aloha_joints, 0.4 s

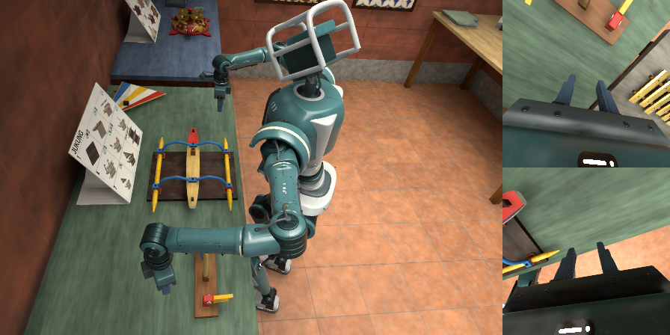R joints 80 54 -82 111 -96 92 -142, 429 -231 139, 0 -1 -100, 31 -95 1, 40. L joints 69 115 -79 99 -83 80 -150, 225 619 160, 0 0 -100, -72 70 0, 39. Torso joints 397. Base. Camera -71 985 1062, 18 -69 -70, -94 -34 9
[1.205, 2.006, -1.387, 1.725, -1.444, 1.401, -2.620, 0.36, 1.395, 0.941, -1.435, 1.931, -1.671, 1.608, -2.472, 0.36, 0.397, 0.000, 0.000, 0.000]

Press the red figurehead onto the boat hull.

[1.232, 2.191, -1.534, 1.914, -1.466, 1.278, -2.887, 0.36, 1.395, 0.942, -1.435, 1.932, -1.671, 1.608, -2.472, 0.36, 0.397, 0.000, 0.000, 0.000]
